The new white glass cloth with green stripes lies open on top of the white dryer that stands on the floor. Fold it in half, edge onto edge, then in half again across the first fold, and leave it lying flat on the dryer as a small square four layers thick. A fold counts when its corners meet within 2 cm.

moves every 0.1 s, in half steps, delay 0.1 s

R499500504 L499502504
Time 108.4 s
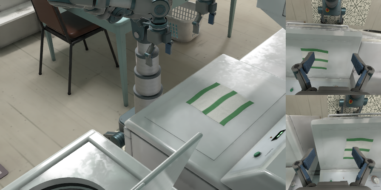C539 R516697549500600501569499572096e436629548 L565702612500600501569500572096e624658664

B500497500
B499487500
B498475500
B497462501
R483508487 B497452501
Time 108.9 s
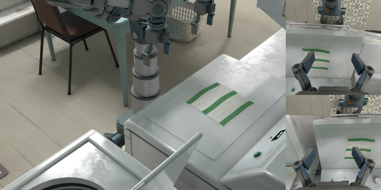C539 R512696546500600500569500572096e432629545 L561702610499600500569501572096e620658660

B496444501
B495439500
B495436500
B496437501
B496440501
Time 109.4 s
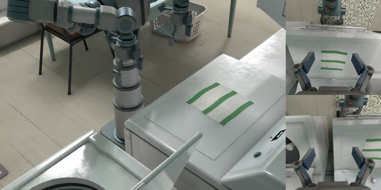C539 R486697521501600501569498572096e408630524 L535702585500600501569499572096e597658638

B496445501
B496453500
L511494512 B498462501
B498472500
B499485500
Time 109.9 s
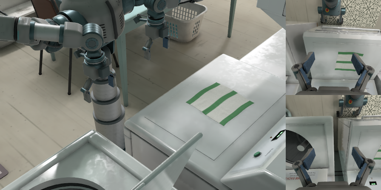C539 R464698501501600503569497572096e392626505 L513702565501600502569498573096e578659625

hold
R514492515
hold
hold
hold
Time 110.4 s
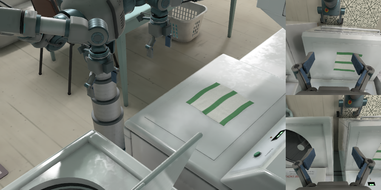C539 R468696505500600501569500573096e393623504 L516702569499600501569500573096e578660626

hold
hold
hold
hold
hold
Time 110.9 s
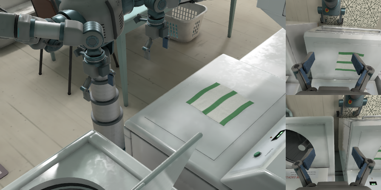C539 R465697502501600502569498572096e390625503 L513702566500600501569499573096e576659622

R504500507 L502502507 B500500500
R498500501500504500500
R492500491501510498500
R486498483499516496500
R483496480500524494500
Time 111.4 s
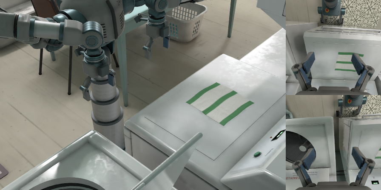C539 R464697501501600502572498569096e389626503 L514702566500600501569499573096e576659623

R478494475502530492500e434550499
R474496469502536492500e429556502
R472498469503540490500e427566501
R470502468507546490500e425578500
R472508469510548488500e427588499
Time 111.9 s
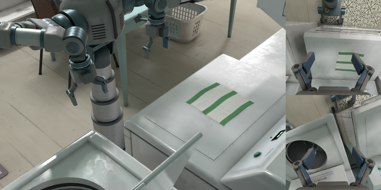C539 R457696492510599503590489542096e377633504 L514702566500600501569499573096e576659623

R475514472512550487500e434598497
R483520474516552488500
R492526477518550489500
R505532483522548490500 L503502505
R521538492524546488500e484602485
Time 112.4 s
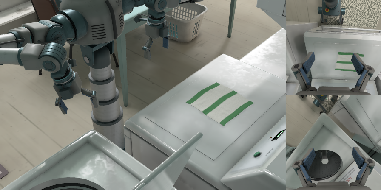C539 R450701485525596510597475494096e364650504 L513702566500600501569499573096e576659623

R524576505533546501500e504666466
R550540509530536497500e528656461
R574516510525530495500e540592470
R589508518523528499500e551550469
R589518531524522505500e554534472
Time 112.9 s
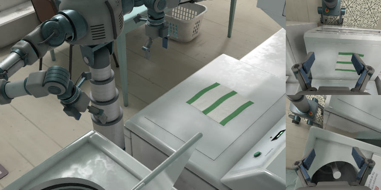C539 R460712485535590524586479454096e369684496 L513702566500600501569499573096e576659623

R589518539521518508500e556526475
R590512541516516511500e566516474
R589506543511514514500e570506475
R585498544504512516500e573496478
R580492547499510516500e570482481
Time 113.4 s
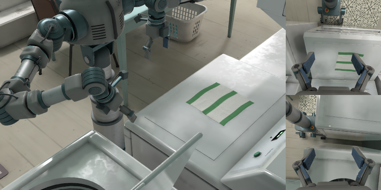C539 R484715495530590533579496439096e394692486 L514702566500600501569499573096e576659623

R572490545495510517500e563472485
R565488542491508516500e557468490
R556486536487508515500e548466493
R547486531484510512500e537464496
R540486527484510512500e530462498
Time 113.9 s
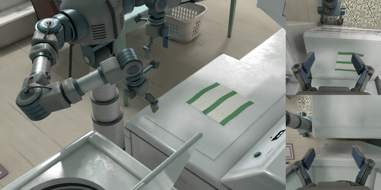C539 R501712505517596524574504432096e420684482 L514702566500600501569499573096e576659623

R533486522484508510500e521464500
R526488518485508508500e508470500
R521490515488506505500e500476500
R516492511491504503500e494486498
R510496509493504502500e482492497
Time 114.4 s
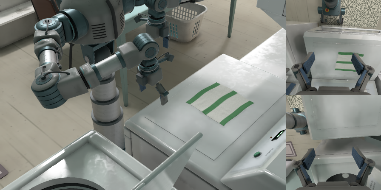C539 R509709509510599511568501427096e434674483 L514702566500600501569499573096e576659623

Re475500494
Le481488459
Re469514493
R501496502500500500500 Le481488459
Re473516494
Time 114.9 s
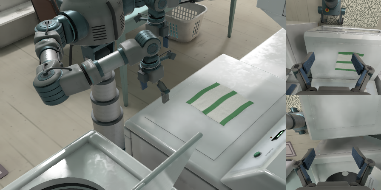C539 R509709509509599508567500426096e436671483 L513702566500600501569499573096e576659622

hold
hold
R512502508500500500495 L516504503500494500495
R523508515501500498486 L532508503499484502486
R533512522 L553512505499476504500
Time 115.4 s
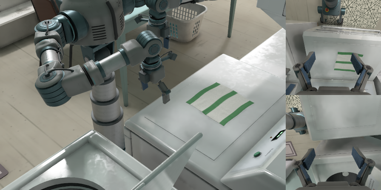C539 R511709510509599509567500426093e437672484 L515702566500600501566499575088e576660623

R541512529501500498483 L565514505498472506489
R549514531502500499500 L574518503500466508500e505508512
R551516532502500499486 L576518504500464506486
R551518532501500496500 L579518503498464506500
R550520534501500496486 L577520502498462506485
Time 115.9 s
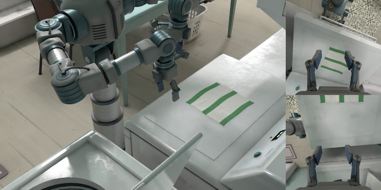C539 R523712517510599510567501426061e448673487 L534706566494600500541502591061e580664637

R551520532503500497500 L576520504500462506500
R549522531503500497486 L576522504500464506486
R547524531501500496500 L575526501498464506500
R547526531501500496486 L572528503498462506487
R545530530 L572534505498462506500
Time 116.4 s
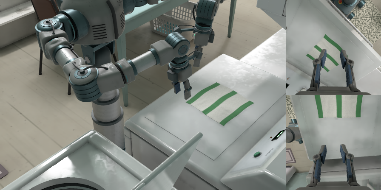C539 R537718525513598512567500426037e459676492 L554712566488599497506504600037e582670648

R545532530501500496494 L570538502498464506494
R546534528503500497500 L568542504500464506500
R542538527503500497500 L566544503501464504500
R540540527501500496500 L561548504499462504500e500510485
R540542527501500496500 L560552503498462506500
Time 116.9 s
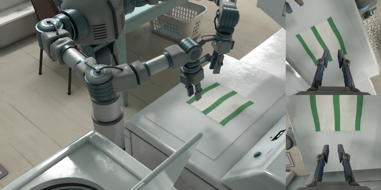C539 R549727532515598514567501426025e469681499 L573723567484598492471503596025e583675654

R538542526 L555556504498464506500
R535544523501500496500 L553556503498464506500
R532544520503500497500 L548554502498466506500
R528540519 L541550502499470504500
R521530515501500498500 L530540503499476502500
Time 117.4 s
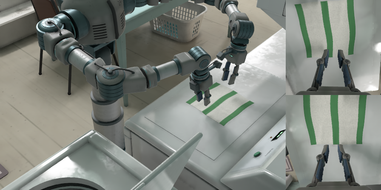C539 R558739537517597516567501426025e476687506 L587738567482597486441501581025e582681656

R514522510 L520528504499484502500
R507512506501500498500 L510514503499492502500
hold
L499502502
hold
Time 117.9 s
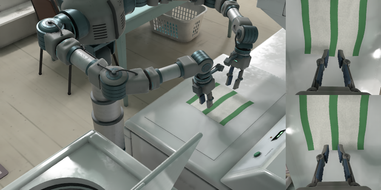C539 R561743539518597516567500426025e478690509 L591742567482597484433499574025e582684656

hold
hold
R501502504 L501502504
R502502507 L501504504
L501504504
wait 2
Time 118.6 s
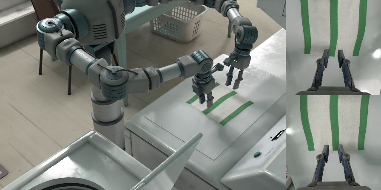C539 R561743540518597517567500426025e479690509 L591743567482597484433500574025e582684656

hold
R501508498 L503508503500502500500
R502520494500496500500 L509522505498506499500
R502526492500494500500 L511532505498510499500
R502526492498496499500 L511532505500510500500
R504520495498498499500 L507526504500506500500
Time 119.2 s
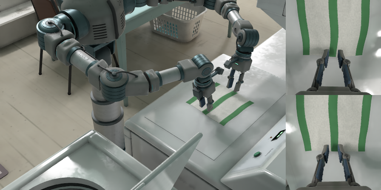C539 R561747538517597517569500428025e478692509 L593747568481597485437500578025e582686655

R502516499500498500500 L503520503
R501512502 L501514502
R501510504 L499510502
R503508505 L499508502
R503506505 L499508502
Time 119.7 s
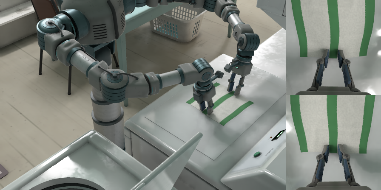C539 R561750537517597517570500429025e478693510 L594751568481597485438500579025e582688654

R501508502 L499510502
R501508502
R501508502500500500491 L499508502500502500490
L499508502500502500490
R501508502500500500490 L501508502500500500490
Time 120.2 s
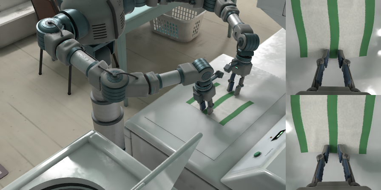C539 R561750537517597517570500429020e479694510 L593751567481597485439500579022e582688654

R502508501500500500495 L501510502500500500494
R502508501500500500493 L501510502499500502492
hold
R502508501500500500495 L501508504498500499495
hold
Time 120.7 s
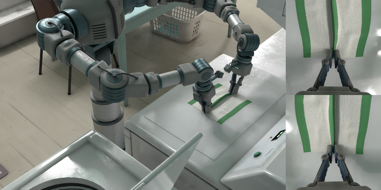C539 R561750538518597518570500429003e478694510 L593751567481597485439500579003e582688654

L501508502499500502500
R502508501501502498500
hold
R502508501500500500500 L501510504
hold
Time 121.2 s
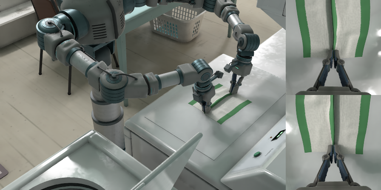C539 R561750537519597518570500428002e478694510 L593751567480597484439501579002e582688654

hold
R501492502494500498500 L499494504497498497500
R501474504489502495500 L498476508494498492500
R498450512484502489500 L496450513487496488500
R492434519482502484500 L492434521482492484500
R487426530480502482500 L488428532480492484500
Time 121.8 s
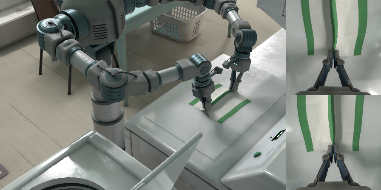C539 R562745538523597511569492428002e477690508 L593746568486597479438508578002e582686660

R487430538480500482500 L486430540480492484500
R486442548480500482500 L483442549480492484500
R485456550482502484500 L483458551481494486500
R490476534488502490500 L490478534488498492500
R498492514
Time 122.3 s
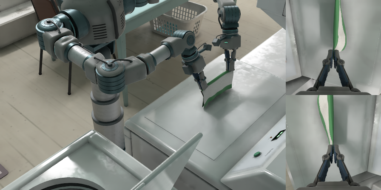C539 R557727548539592494565468431002e477680506 L589728578504592461435532569002e577680682

L502504501
hold
hold
hold
hold
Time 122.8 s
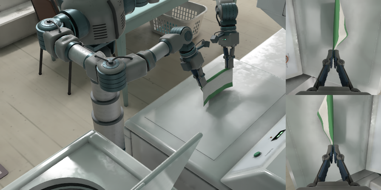C539 R557726550540591492564466431002e477679506 L588728580505591460435534569002e576679684

R501502504
hold
hold
hold
hold
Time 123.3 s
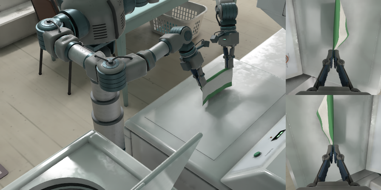C539 R557726550540591492564466431002e478679506 L588728580505591460436534569002e576679684

hold
hold
hold
hold
hold
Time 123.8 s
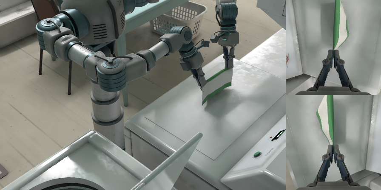C539 R557726550540591492564466431002e478679506 L588728580505591460436534569002e576679684

hold
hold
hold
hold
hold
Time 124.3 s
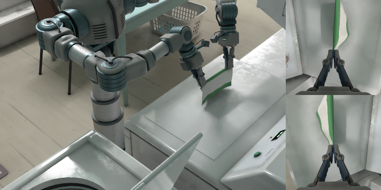C539 R557726550540591492564466431002e478679506 L588728580505591460436534569002e576679684

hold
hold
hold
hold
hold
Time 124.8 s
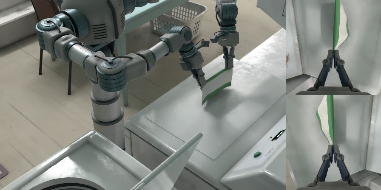C539 R557726550540591492564466431002e478679506 L588728580505591460436534569002e576679684

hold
R503498509498490499500 L503498509499508498500
R506494516498480499500 L504494514497518497500
R506494521496474499500 L505494518497526497500
R506498523496470499500 L504498522499530496500
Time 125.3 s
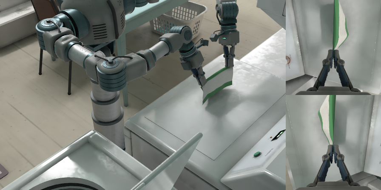C539 R557725551541591494569465437002e478679506 L589727581503591458441535572002e576679686

R508500523496466499500 L503502520499532496500
R510500524496466499500 L503502518499532496500
R511500526496468499500 L501502517499532496500
R511500526496468499500 L500500515497532495500
R512500524497468497500 L498500512497534497500
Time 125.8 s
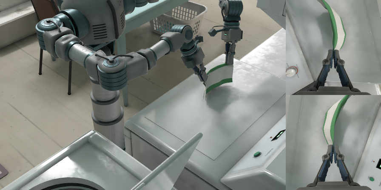C539 R559725557543590504584462461002e479678507 L589726585495590458465538586002e574679689

R513500525497466497500 L498502512499534498500e511494478
R513502525496468499500 L497502510499532496500
R515502525496468501500 L496500505497532495500
R516500524494468500500 L494500505500532494500
R518498524491470502500 L493500502502530492500
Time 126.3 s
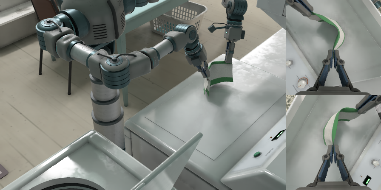C539 R562724563542590513591460490002e481679510 L588726587485590459495541591002e574679689

R518500524491470502500 L494500500500528492500
R518500522491470502500 L492500498500530492500
R519500520491470502500 L491500495500530492500
R519500520492470500500 L492500493500530492500
R519500520492470500500 L492500491498530491500
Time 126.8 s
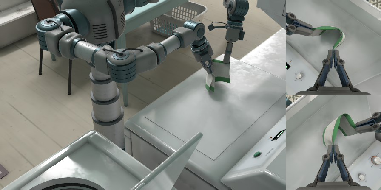C539 R567724568536592517590461519002e486677516 L586725586481591465523539589002e576679685

R520500518492470500500 L489500488498530491500
R522500517492470500500 L489500488498530491500
R521500515492472498500 L489500486498528493500
R514500510494482498500 L494502492497518495500
hold
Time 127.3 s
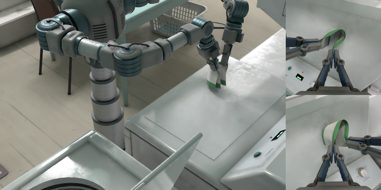C539 R573723572532593520580462546002e491677523 L584724582478593469550538578002e578680680

hold
hold
hold
hold
hold
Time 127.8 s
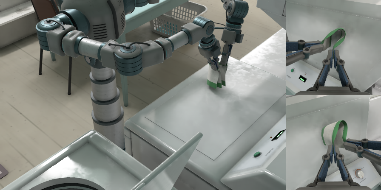C539 R573723573532593520579462549002e491677524 L583724582478593469553538576002e578680679

R504504501
hold
hold
hold
hold
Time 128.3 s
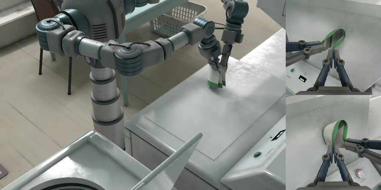C539 R573723572532593520579462548002e491677524 L583725582478593469553538576002e578680679

hold
hold
hold
hold
R492508493506494487500 L492502493509508490500
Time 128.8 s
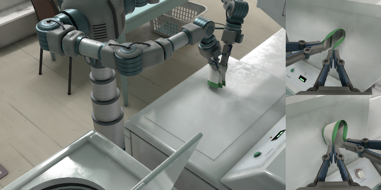C539 R573723572532593520579462548002e491677524 L583724582478593469553538576002e578680679

R480516484513486477500 L479504481520514481500
R465524464517484472500 L460506459524516476500e524482399
R453526446517484472500 L446508442522518475500e521480379
R444524437519482472500 L437506431521518473500
R440522434518484474500 L432504426521516473500
